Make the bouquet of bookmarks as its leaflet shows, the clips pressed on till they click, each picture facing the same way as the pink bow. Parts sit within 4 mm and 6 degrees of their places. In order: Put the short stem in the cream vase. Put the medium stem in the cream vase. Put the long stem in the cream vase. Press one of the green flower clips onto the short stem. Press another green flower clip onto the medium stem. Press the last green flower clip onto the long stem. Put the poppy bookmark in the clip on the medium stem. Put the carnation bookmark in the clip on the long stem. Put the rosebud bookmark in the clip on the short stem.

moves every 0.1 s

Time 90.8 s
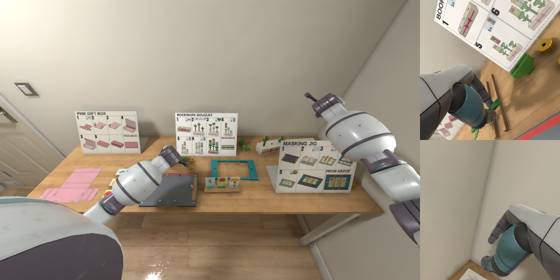C542 R661610430526583549586458527017t521532653i523584655m509554593e630594281 L427677397450586505506510401000t521454653i524427655m509446582e380642281 E519542

Lm500499497
hold
hold
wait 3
L499499500
hold
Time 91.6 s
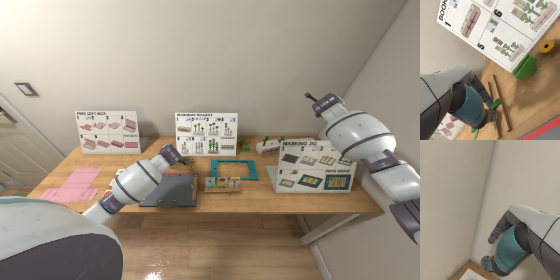C542 R660610430526583549586458527017t521532653i523584655m509554593e630594281 L427675397450586505506509401000t521454653i524427655m509445579e379641282 E519542

hold
hold
R482496495496493498500 L516487497501504505500
R463491491492486496500 L532475494502508509500
R454488488490484495500 L544472492503511512500
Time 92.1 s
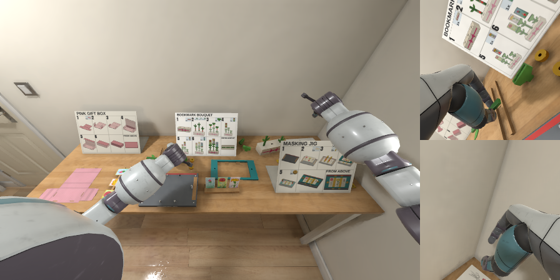C542 R651607427523586546580456540017t521532653i523584655m509554593e632595279 L435668396444582511498512401000t521454653i524427655m509445579e381641284 E519542

R454490488490484495500e511492491 L548478491503512513500
R454491489490483495500 L549482491503513514500
R454489490489482495500 L549483492503513514500e519502521
R454489490489483496500 L550484491504512514500e521503521
R453489490489483496500 L550484491505511514500e524504519
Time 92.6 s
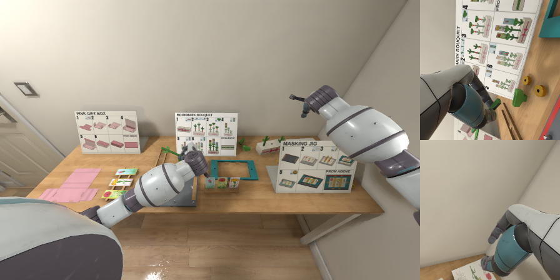C542 R626602421520591536560460569017t521532653i523584655m509554593e636590275 L460657391430564531472515405000t521454653i524427655m509445579e390643294 E519542

R453489489489483496500 L550484491505511514500e526504517
R453487489490483496500 L549484491505511514500t503487496m500499499e526503516
R453489489489483496500 L548485490506511514500e526503516
R453490490489483496500 L548486490507511514500
R453489490489483496500 L549485491508511514500
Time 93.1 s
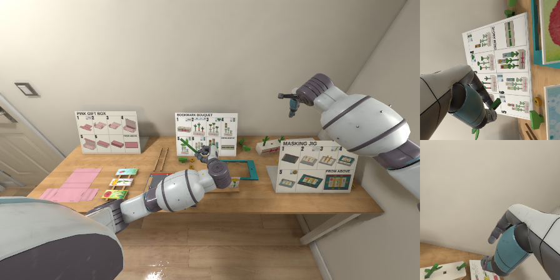C542 R602597415519595525532470590017t521532653i523584655m509554593e637584279 L486648387424540552450515415000t522454653i524427655m509444578e404645303 E519542

R452488490489483496500 L549485492508511513500
R453488490490483495500e494483516 L548485492509510513500e527500516
R452489489490483495500 L547485491509510514500e527498516
R453489489489483496500 L548485491510509514500e528498515
R452488490489483496500 L547485492511508513500e529498513
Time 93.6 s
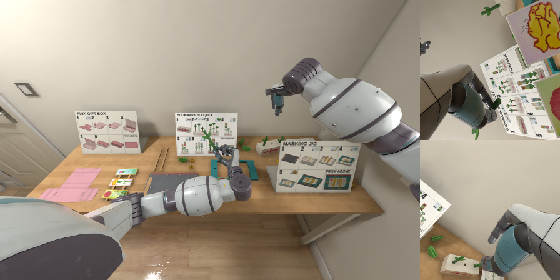C542 R577591409522597514500486599017t521532653i523584655m509554593e633576287 L512638383429510569432514428000t522454653i524427655m509444578e419645310 E519542

R452490490489483496500 L547486492511508512500e529498513
R453490490489483495500 L547485492512508512500e528497513
R453489489489483495500 L547485493512508513500e527495513
R452489489490483495500 L544486493512508512500e525494512
R452490489490484496500 L527491496507505507500e515495508
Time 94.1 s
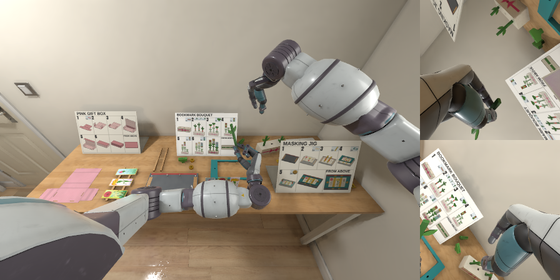C542 R552586403529596504469505595017t521532653i523584655m509554593e623568299 L536629379439480577421513441000t522454653i524427655m509444578e435643317 E519542

R452492489489484496500 L509498499
R452492488489484495500
R453495488490484495500
R460504487491486496500
R469512486493489497500
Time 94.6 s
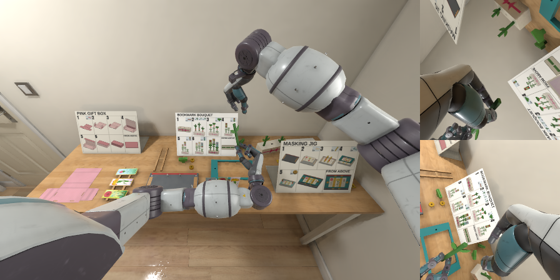C542 R530585396537593497446525581017t521532653i523584655m509554593e610563310 L537629380440480577420512441000t522454653i524427655m509444578e436643318 E519542

R483511490496494499500
hold
L501499500
R501500500500500500500
R499503499
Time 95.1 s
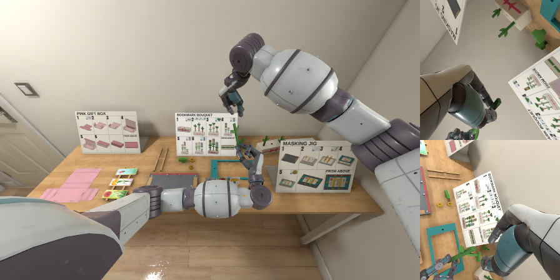C542 R527587394538592496443527578017t521532653i523584655m509554593e607564312 L537629380440480577420512441000t522454653i524427655m509444578e436643318 E519542

R492511496500500499500
R486521492500500498500
R490524492
R500520495
R505516497
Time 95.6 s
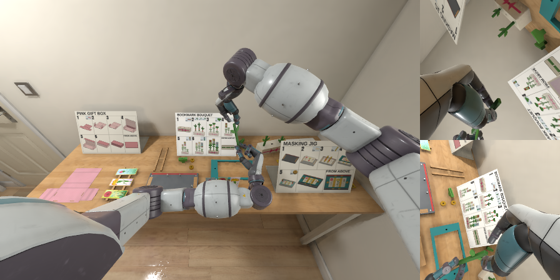C542 R524597391540592496444528578017t521532653i523584655m509554593e606569311 L537629379440480577420512441000t522454653i524427655m509444578e436643318 E519542

R506514497 L501500499
R504510498
R502507499
hold
R500502500
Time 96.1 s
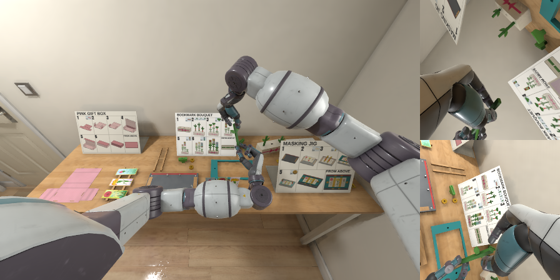C542 R525601390540592496444528578017t521532653i523584655m509554593e608572309 L537629379440480577420512441000t522454653i524427655m509444578e436643318 E519542

Rt500502500i500498500
Rt500505500i501495500
hold
Rt500504500i501495500
Rt500504500i500495500
Rt500504500i500495500
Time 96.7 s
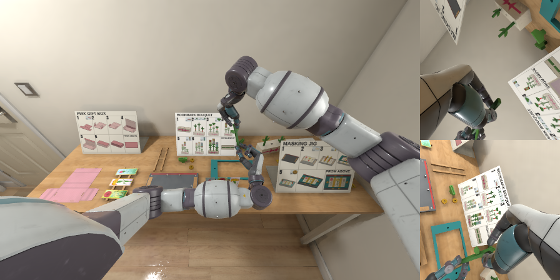C542 R525601390540592496444528578008t522537653i524578655m509554593e608572309 L537629379440480577420512441000t522454653i524427655m509444578e436643318 E519542

Rt500504500i501495500
Rt500504500i501495500
Rt500504500i501495500
Rt499504500i500495500
Rt499504500i500495500
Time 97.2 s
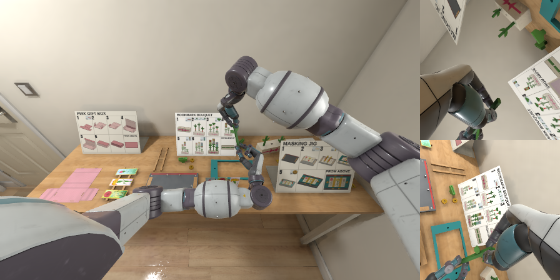C542 R525601390540592496444528578000t522543653i525570655m509554593e608572309 L537629379440480577420512441000t522454653i524427655m509444578e436643318 E519542

Rt499500500i500497500
Rt501505498i501495498m500500499
Rt502511497i502490496m500500496
Rt502515495i502487495
Rm500500496
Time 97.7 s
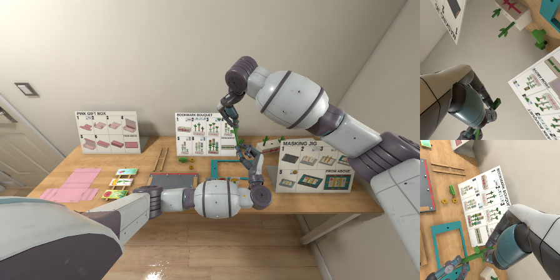C542 R525601390540592496444528578000t521545653i525568655m509554589e608572309 L537629379440480577420512441000t522454653i524427655m509444578e436643318 E519542

Ri502487495m500500496
Rm500500496
Rm500500496
Lt502490497i502510497
Rm500500496 Lt501497499i501504499
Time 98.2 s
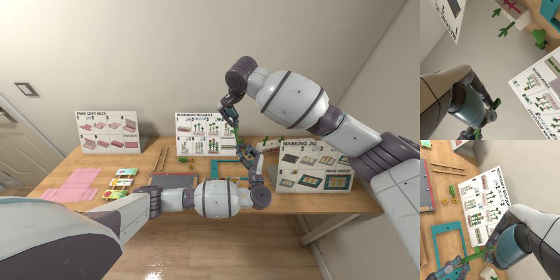C542 R525601390540592496444528578000t521545653i525568655m509554584e608572309 L537629379440480577420512441000t522454653i524427655m509444578e436643318 E519542

Lt500501500i500499500
hold
Rm500501498
Lt500501500i499499500
Lt500503500i499497500
Lt500509500i499493500m500502503
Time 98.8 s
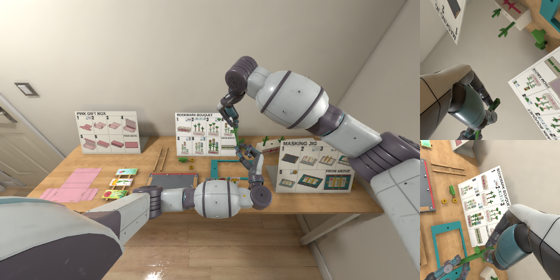C542 R525601390540592496444528578000t521545653i525568655m509555579e608572309 L537629379440480577420512441004t521458653i524424655m509444578e436643318 E519542

Lt500511500i499491500m500500505
Lt500510500i499492500m500501510
Lm500499506
Lm500500503
Lm500500503
Lm500500503
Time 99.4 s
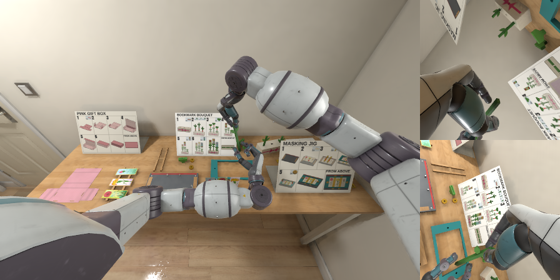C542 R525601390540592496444528578000t521545653i525568655m509555579e608572309 L537629379440480577420512441019t521469653i522414655m509445588e436643318 E519542

R501500500
R504497503501501500500 L501501495m500500503
R507493506e504492500 L503502490500500499500
R513487511501502501500 L506504482500500498500
R520483516502503501500 L506502475499500496500m500500501
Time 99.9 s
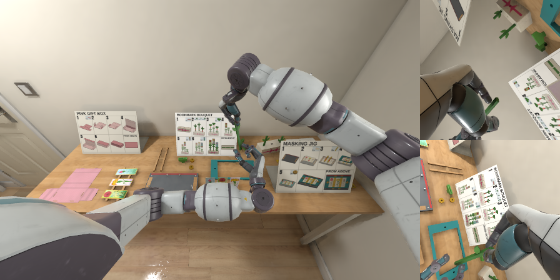C542 R527599392540592496445527579000t521545653i525568655m509555579e609569309 L537630376440480577420513441019t521469653i522414655m509445592e437645316 E519542

R534486522503504502500 L496491470498500491500
R545492525504505502500 L483477469496499487500e493506490
R551497526505506502500 L476468470496499485500e490504492
R551497526505506502500 L474466471496499484500e492512480
R551499526505506503500 L472466473496498484500e495518471
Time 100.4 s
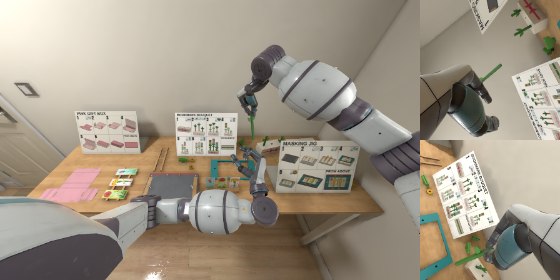C542 R551593406536593499452519586000t521545653i525568655m509555579e617567304 L530619360438501578425527440019t521469653i522414655m509445592e434649309 E519542

R551500526505506503500 L471465474496498484500e499521464
R552499525505506502500 L471464476496498484500e502519465
R552499525505506502500 L473467477496498485500e506517466
R552501526505506502500 L482479486498499491500e506511478
R552501526505506502500 L493492495500499497500e503505491
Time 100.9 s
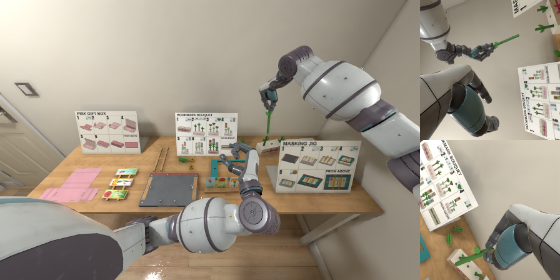C542 R575593418531595502461511591000t521545653i525568655m509555579e623568299 L517604349439523576435540436019t521469653i522414655m509445592e435658293 E519542

R551505527505506502500 Le501501498
R551506527506506502500
R550512525506506502500
R547520522505506502500
R537532518505506502500
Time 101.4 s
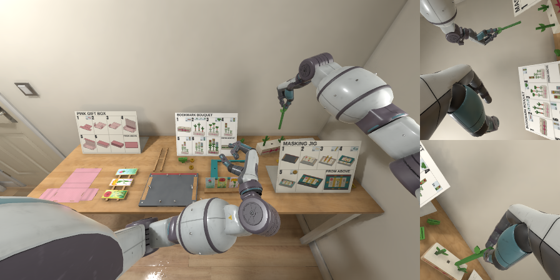C542 R604599433527596507472501596000t521545653i525568655m509555579e624570298 L516604348439523576435541436019t521469653i522414655m509445592e435658292 E519542

R525544514506506502500
R513554508506505502500t503513496m500501499e502528490
R505557502505505502500e503529488
R500558499504505501500e500530489
R498555499504504501500e497529491
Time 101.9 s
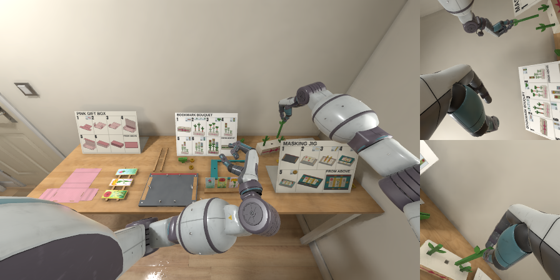C542 R611622436524597511481493598000t521545653i525568655m509556579e624583294 L516604348439523576435541436019t521469653i522414655m509445592e435658292 E519542

R498534500
hold
R499501500
hold
hold
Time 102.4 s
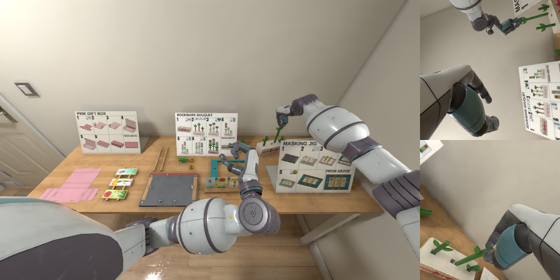C542 R611635436523596513484491598000t521545653i525568655m509556578e623588292 L516604348439523576435541436019t521469653i522414655m509445592e435658292 E519542

hold
R497505503500499501500
R494509504501498502500
R494508503
hold
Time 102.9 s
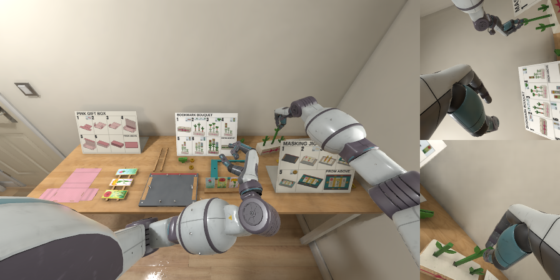C542 R609637437522597514482490598000t521545653i525568655m509556578e622589293 L516604348439523576435541436019t521469653i522414655m509445592e435658292 E519542

hold
L500500500
hold
hold
R500501500
R501503499
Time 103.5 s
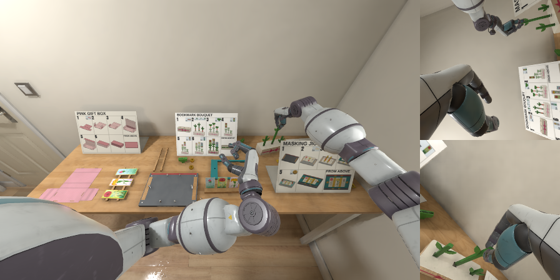C542 R609637438522597515482489598000t521545653i525568655m509556578e622589293 L516604348439523576435541436019t521469653i522414655m509445592e435658292 E519542

R501504498
R501505499500499500500
R500505500
R500506500
R500506500
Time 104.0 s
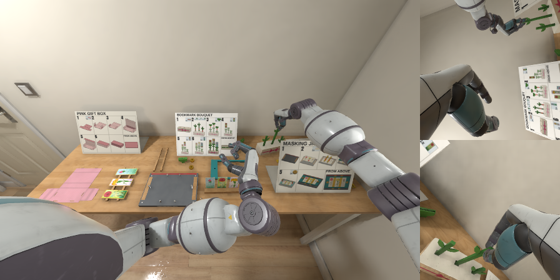C542 R609640437522597515481489598000t521545653i525568655m509556578e622590292 L516604348439523576435541436019t521469653i522414655m509445592e435658292 E519542

R500506501
R500506501
R500506500
R500506500
R500505500
